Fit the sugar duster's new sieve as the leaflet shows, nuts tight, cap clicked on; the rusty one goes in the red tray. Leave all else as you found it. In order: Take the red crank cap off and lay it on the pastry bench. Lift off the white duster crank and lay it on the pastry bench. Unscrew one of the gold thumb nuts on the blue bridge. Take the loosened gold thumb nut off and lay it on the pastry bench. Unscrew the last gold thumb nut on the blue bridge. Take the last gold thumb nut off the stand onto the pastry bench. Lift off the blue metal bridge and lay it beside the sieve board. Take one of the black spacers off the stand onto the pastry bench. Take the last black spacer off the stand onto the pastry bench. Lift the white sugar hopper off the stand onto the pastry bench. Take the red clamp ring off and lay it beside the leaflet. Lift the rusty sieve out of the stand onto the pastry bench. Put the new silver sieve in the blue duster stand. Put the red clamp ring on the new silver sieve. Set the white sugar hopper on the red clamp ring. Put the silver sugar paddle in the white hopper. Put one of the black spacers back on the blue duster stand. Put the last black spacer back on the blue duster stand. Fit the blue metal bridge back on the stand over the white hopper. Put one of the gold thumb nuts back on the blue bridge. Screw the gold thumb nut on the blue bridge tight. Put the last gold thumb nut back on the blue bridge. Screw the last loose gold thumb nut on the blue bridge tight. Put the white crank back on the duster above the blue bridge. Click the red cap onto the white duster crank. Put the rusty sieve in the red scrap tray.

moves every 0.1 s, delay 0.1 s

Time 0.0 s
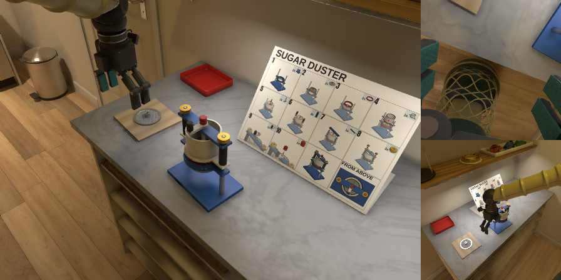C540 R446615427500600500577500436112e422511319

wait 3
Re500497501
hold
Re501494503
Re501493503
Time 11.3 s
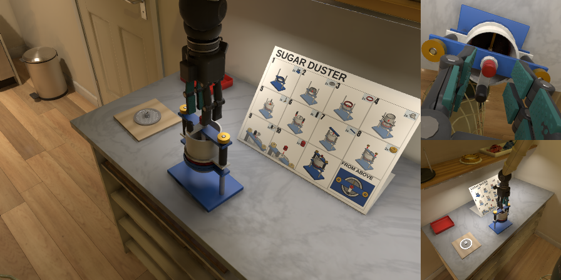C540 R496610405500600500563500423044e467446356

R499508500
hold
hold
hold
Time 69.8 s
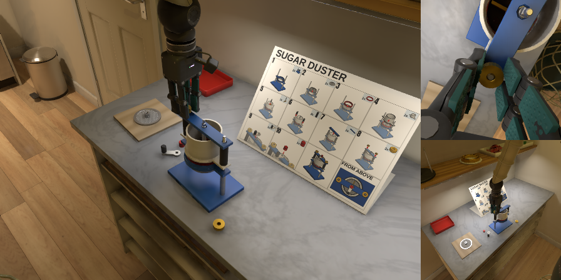C540 R484616419500600500453500412024e455450376

R500498500500443500500
R501498500500444500500
R500498500500444500500
R500498501499443500500
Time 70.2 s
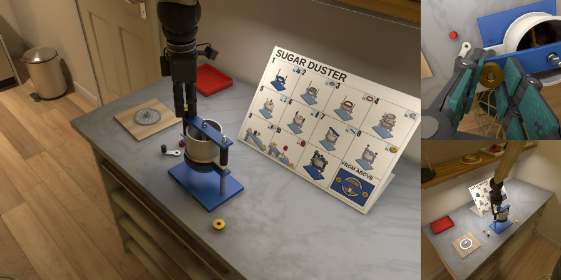C540 R484616419500600500527500404024e465451368

R500498501499443500500e537511472
R500498501500443500500
R500499501500443500500
R500499501500443500500
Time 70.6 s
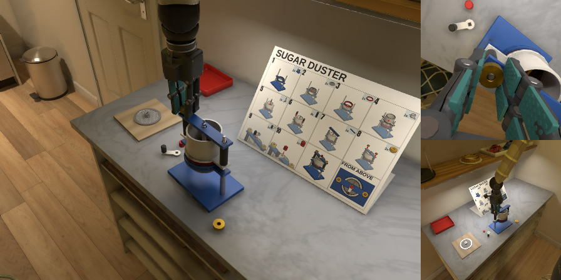C540 R484616419500600500595499468024e484457354

R500499501500443501500e542523469
R500499501500443501500
R500499501500443501500e539528471
R500499501500443501500
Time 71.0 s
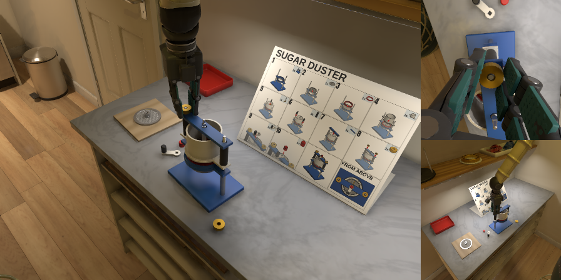C540 R485616419501600500586499552024e500467342

R499499501500444501500e533530475
R499499501500444500500
R499499500500445500500e525527480
R499499500500446500500
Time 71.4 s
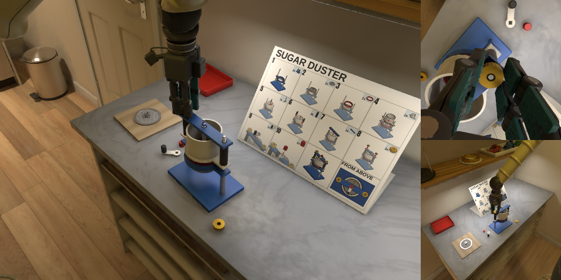C540 R485616419501600500518500598024e511478333

R499499500499447500500e519524486
R499499500499464500500
R499499500500485500500
hold
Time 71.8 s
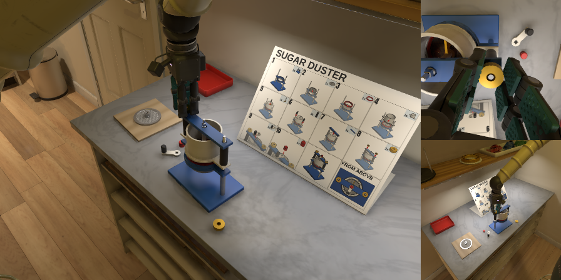C540 R485616419500600500456500590024e517485329

hold
R500499500500501500515
hold
hold
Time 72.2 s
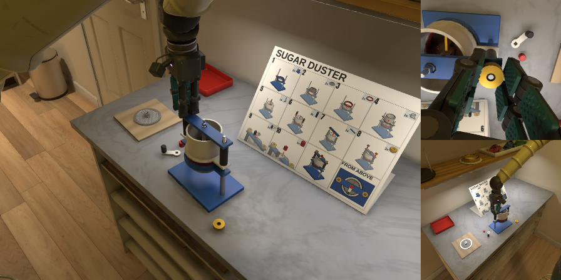C540 R485616419500600501456500590036e517485328

hold
R499500500500502500500
R499500500500518500500
R499499500500540500500e488484510
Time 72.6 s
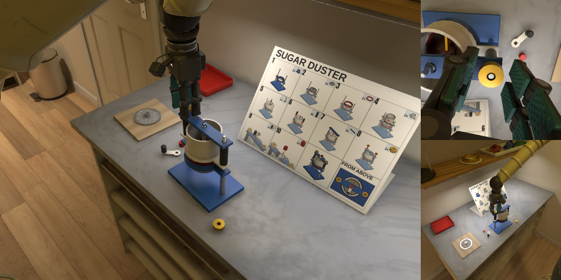C540 R485616419500600501460500592039e516484329

R498499500500551500500
R498499500500554500500
R499499500500555500500e478476516
R500499500500556500500
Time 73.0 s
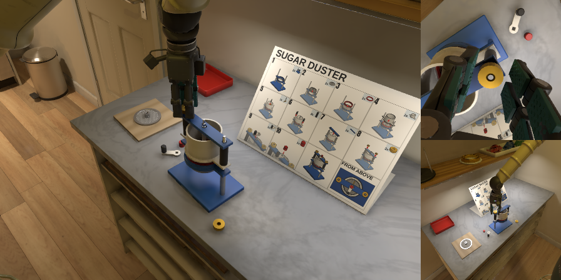C540 R485616419500600500524500597039e510476334

R500500500500556500500
R499500500500557500500e469474523
R498499500500557500500
R500499499500556500500
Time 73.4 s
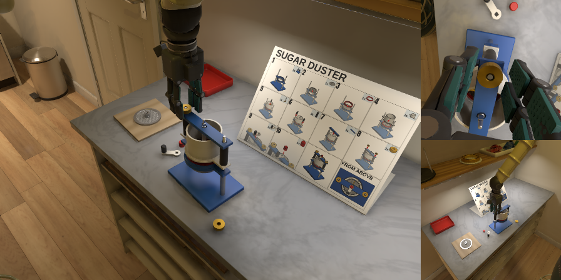C540 R485616419500600500593500536039e494462346

R500499500500557500500e464479526
R500500501500557500500
R500500500500557500500
R500500500500557500500
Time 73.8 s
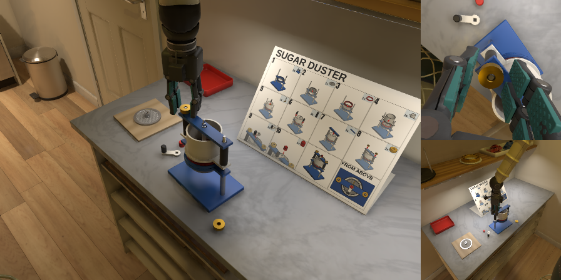C540 R485616419500600500593500462039e482456355

R499499500500556500500e467490524
R499499500500555500500
R500500500500556500500
R500500500500557500500
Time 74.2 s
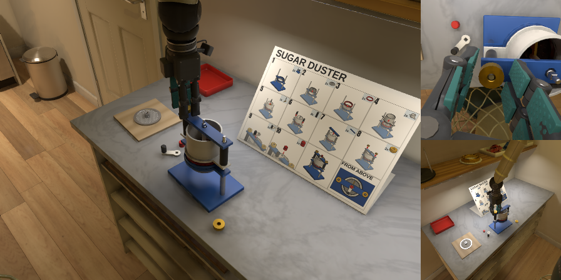C540 R485616419500600500532500405039e467451367

R499500500500556500500e473497520
R499500500500556500500
R500500499500556500500
R499500500500556500500
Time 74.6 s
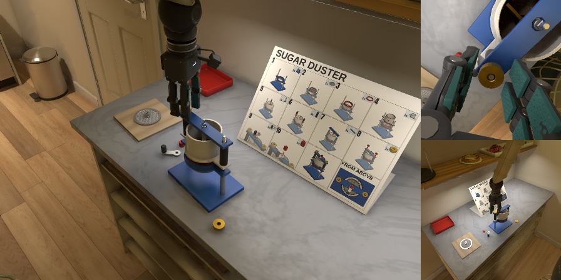C540 R485616419500600500449500414039e454450377

R499500500500556500500e472503520
R499501500500556500500
R500500499500556500500
R500500499500556500500e468507522
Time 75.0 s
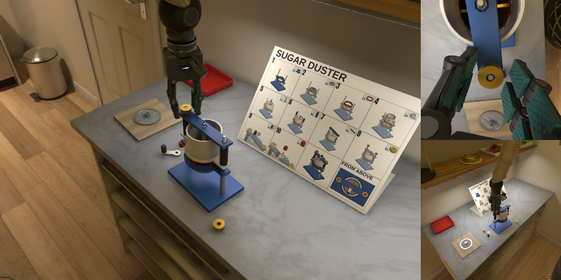C540 R485616419500600500401500483039e442451386

R499500500500556499500
R499500500500556500500e465512525
R500500500500556500500
R500500500500556500500e464518526
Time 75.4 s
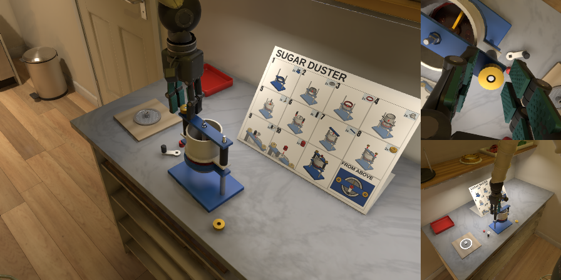C540 R484616419500600500423500563039e427455397

R500501501500541500500
R500500501500518500500
hold
R500500499
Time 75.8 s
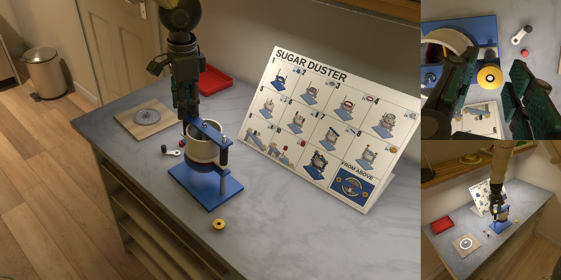C540 R485616419500600500471500596039e416461405

hold
hold
hold
hold
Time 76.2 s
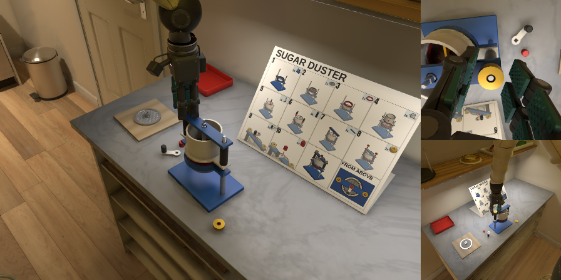C540 R485616419500600500470500596039e416461405

R499500500
hold
hold
hold
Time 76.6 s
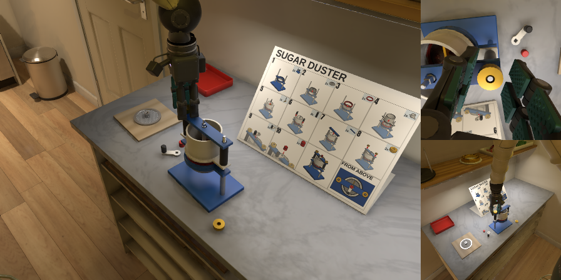C540 R484616419500600500470500595039e416461405

R500499500500500500477
hold
R500500500
hold
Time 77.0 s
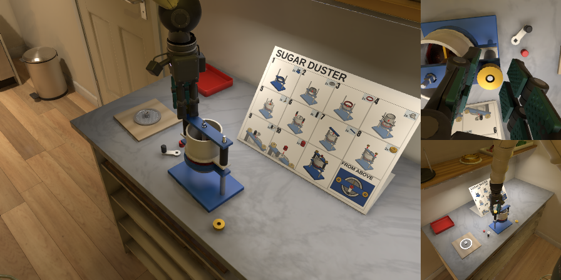C540 R484616419500600500470500595024e416461405

R500500500500495500500
R500499500500474500500
R500498500500453500500
R500497500500444500490e535482473
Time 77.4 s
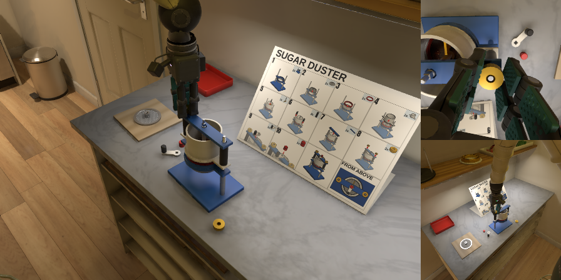C540 R484616419500600500446500584024e422457400

R500497501500443500500
R500497501500443500500
R499497501500443500500
R499497501500443500500e535491473
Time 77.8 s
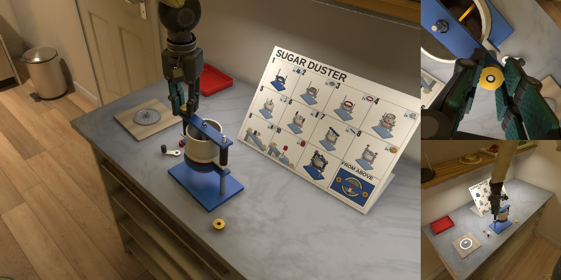C540 R485616419500600500401500514024e437452389

R499497501500443500500
R499497501501442501500
R499497500501442501500
R499497500500443501500
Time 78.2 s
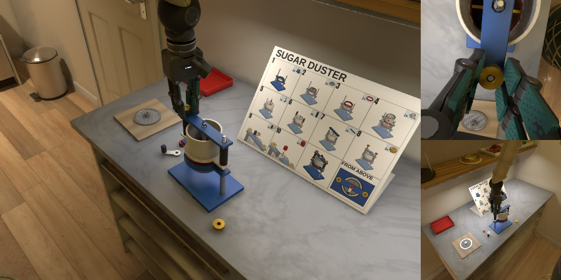C540 R485616419501600500425500433024e450450379

R499497500500443501500
R499497500500443501500e534501474
R499498500500443501500
R499498500500442501500
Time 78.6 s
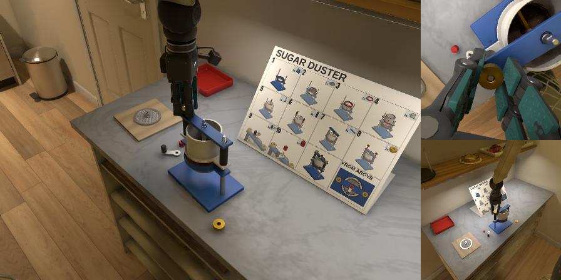C540 R485616419501600500491500400024e459450372

R499498500500442501500e536507472
R499498500499443500500e538509471
R499497499499443500500
R499497499500443501500
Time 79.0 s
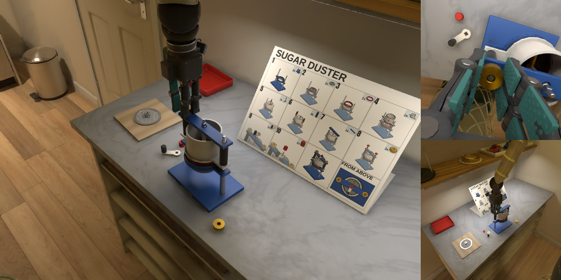C540 R485616419501600500578499438024e478454358

R499497500500443501500
R499497500499443500500e541521470
R499497500500444500500
R499497500500443501500
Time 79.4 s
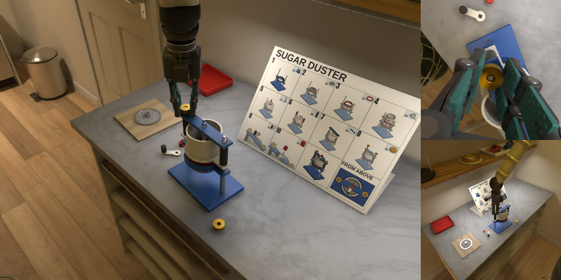C540 R485616419501600500598499519024e495463346

R499497500500443500500e535528472
R499497500500443500500
R499497500500443501500
R499497500500444500500e526527480
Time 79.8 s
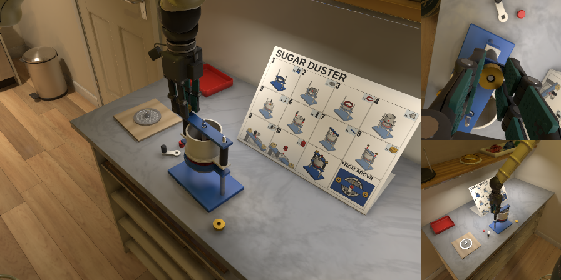C540 R485616419500600500549500587024e508474336

R499497500500445500500
R499497500500447500500e519524484
R499497500500449500500
R499497501500466500500
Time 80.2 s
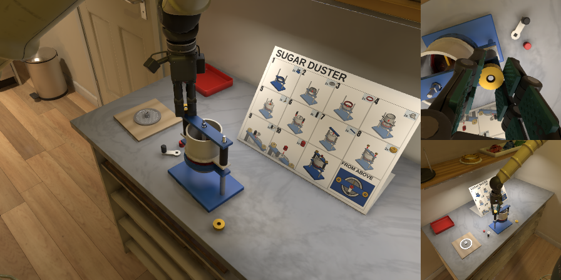C540 R485616419500600500470500596024e516485329

R499497501500486500500
hold
hold
R499497500500501500516
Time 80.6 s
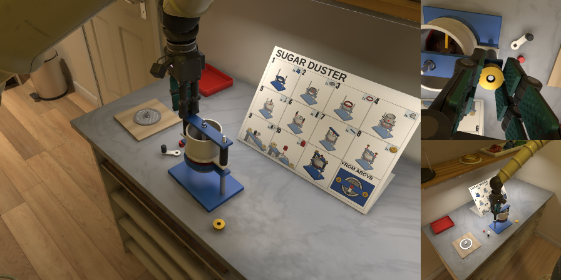C540 R485616419500600500450500587024e517486328

hold
hold
hold
R499500500499502500500
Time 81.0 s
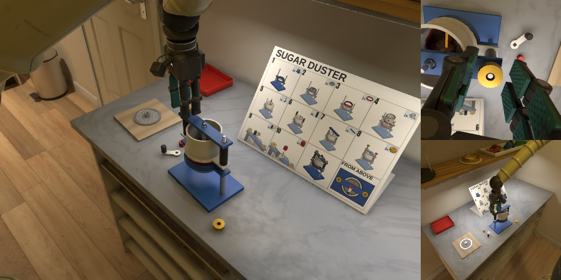C540 R484615419500600501450500587040e517486328

R500500500499519500500e497495504
R500500500500540500500
R499500500500552500500e485480511
R498499500500555500500
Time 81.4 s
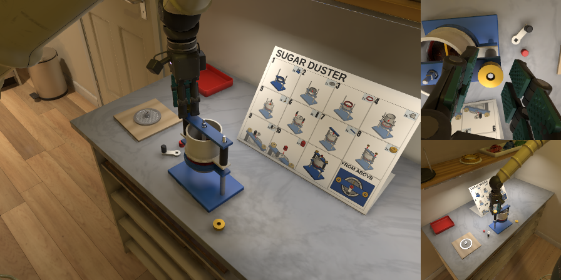C540 R485615419500600500488500599040e513480332

R498499500500554500500e479476515
R499499500500554500500
R500500500500555500500e474475519
R500500500500556500500
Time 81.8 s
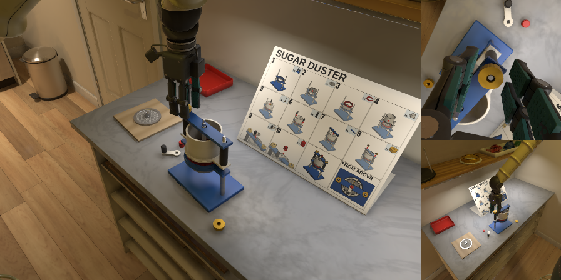C540 R484615419500600500565500576040e503469339

R499500500500557500500e468475524
R499500500500557499500
R499500501500557500500e464478527
R499499501500557500500
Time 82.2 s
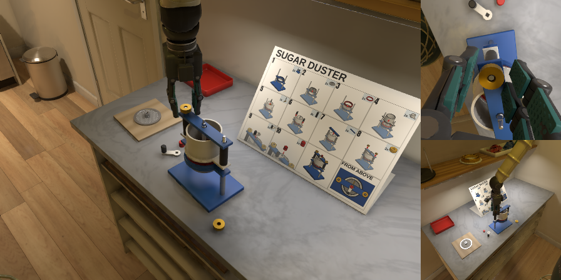C540 R484616419500600500599500511040e492461348

R500499500500557500500e464483526
R500500499500557500500
R499500499500557500500
R499499500500557500500
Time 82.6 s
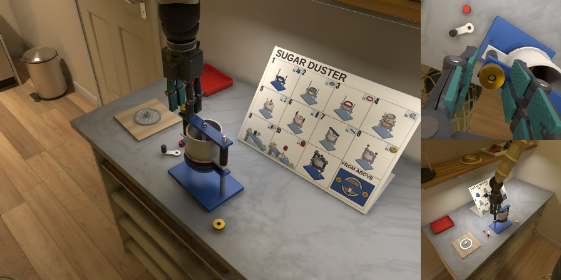C540 R484616419500600500565500424040e472452363

R500499500500557500500e469493522
R500500499500557500500
R500500499500556500500
R500500500500557500500
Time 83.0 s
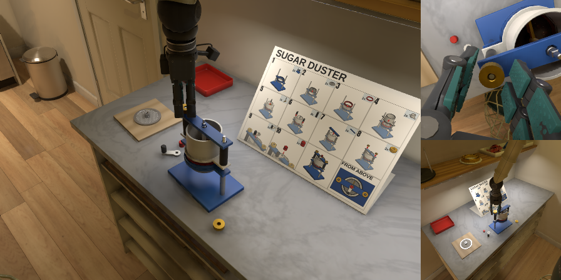C540 R484616419500600500484500401040e458450373

R499500500500557500500e473500520
R499500500500556500500
R500500499500556500500
R500500500500557500500
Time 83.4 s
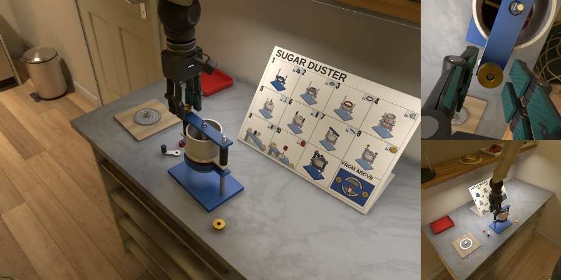C540 R484616419500600500414500449040e446450383

R500500501500557500500e470505521
R499500501500557500500
R499500500500557500500
R500499500500556500500e465511524
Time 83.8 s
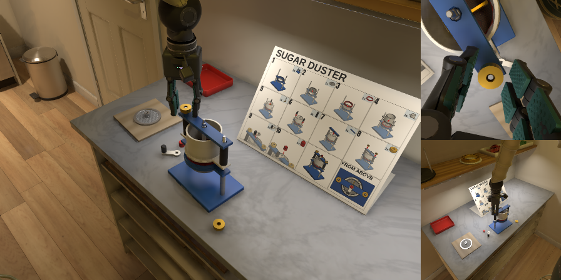C540 R485616419500600500405500533040e431453393

R500499500500557500500
R499500500500557500500
R499500501500544499500e470515521
R500500501500520499500
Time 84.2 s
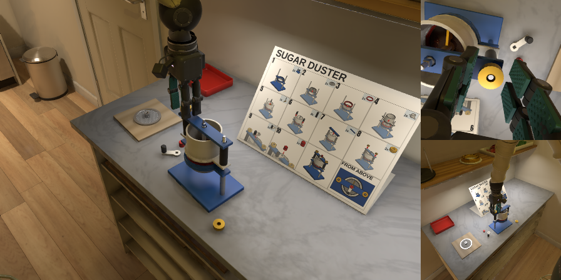C540 R484616419500600500462500592040e417460403

R501500499
R501500498500500500500
hold
hold
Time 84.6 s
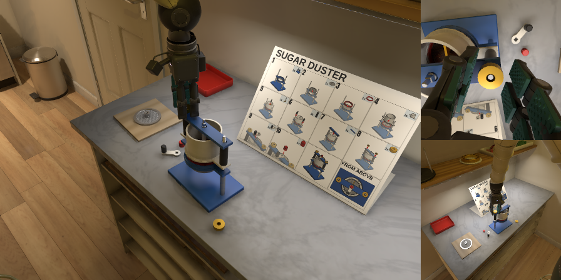C540 R485616419500600500471500596040e416460404

R499500500500499500477
hold
hold
hold
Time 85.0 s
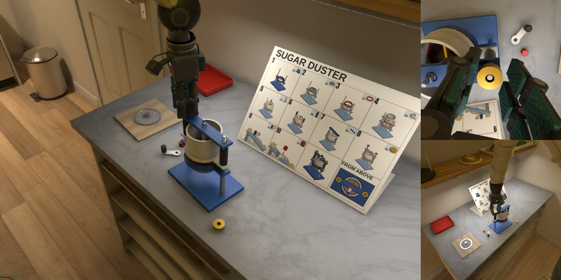C540 R485616419500600500470500595025e417460404

hold
hold
R499499500500488500490
R499498500500465500500
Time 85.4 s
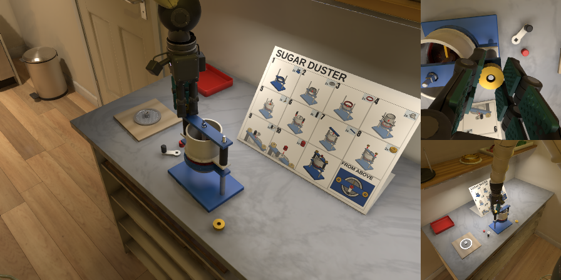C540 R485616419500600500468500595024e418459403

R499497500500448500500
R499497500500443501500
R499497500500442501500e537486473
R499497500500442500500e536488472
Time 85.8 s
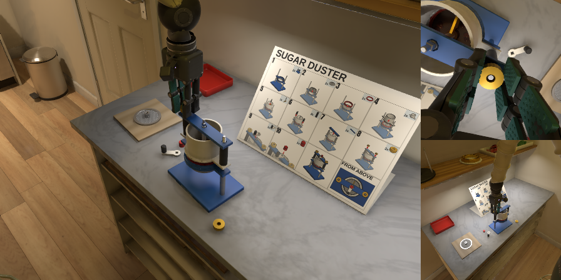C540 R485616419500600500412500547024e432453392

R499497500500443500500
R499497500500443500500
R499497500500443500500e533494475
R499498500500443500500
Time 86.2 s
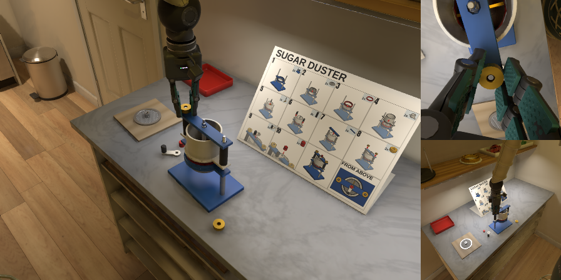C540 R485616419501600500407501463024e446450382

R499497500500443501500
R499497500500442501500
R499497500500443500500e531500476
R499497500500443500500
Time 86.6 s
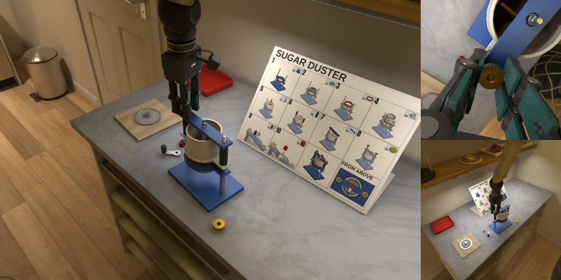C540 R485616419501600500469500405024e459450373

R499497500499443501500
R499497500499443500500e534506474
R499497500500443500500
R499497500500443501500
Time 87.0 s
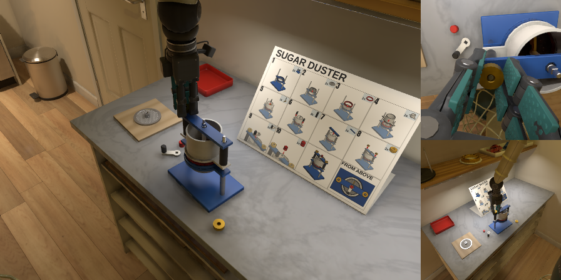C540 R485616419501600500552500415024e473452362

R499497500499443500500
R499498500500443500500
R499497500500443500500e542521468
R499497500500444500500
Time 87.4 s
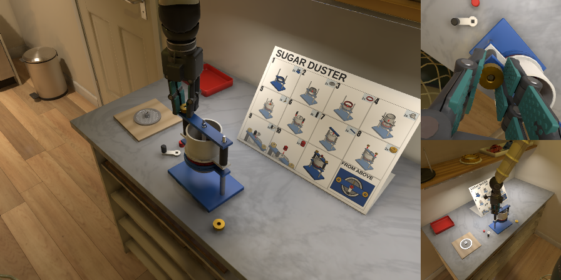C540 R485616419501600500599499485024e489459350

R499497500500443501500
R499497500500443500500e536527471
R499497500500443500500
R499497500500444501500e531529475
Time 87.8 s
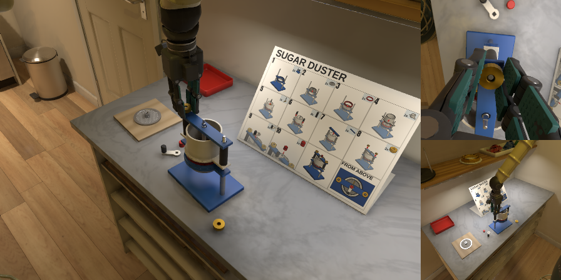C540 R485616419501600500576499565024e504470338

R499497500500444501500
R499497500499445500500e524526481
R499497500499446500500
R499497500500447501500
